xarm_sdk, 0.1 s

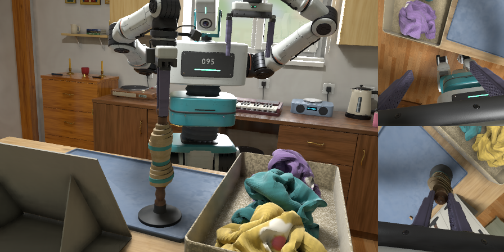R 597 -173 315, 0 0 -100, 99 14 0, 29. L 280 120 455, 0 0 -100, 0 -100 0, 128. Base. Camera 1515 -181 514, -96 8 -25, 8 100 4
right.set_servo_cartesian([597.1, -172.7, 315.1, -179.9, -0.1, 98.2])
right.set_gripper_position(191)
left.set_servo_cartesian([280.5, 120.0, 454.5, 179.9, 0.1, 0.0])
left.set_gripper_position(850)
base.move(0.0, 0.0, 0.0)

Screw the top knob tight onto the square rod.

right.set_servo_cartesian([597.3, -172.7, 315.2, -179.9, -0.1, 90.7])
right.set_gripper_position(153)
base.move(-0.1, 0.0, 0.0)
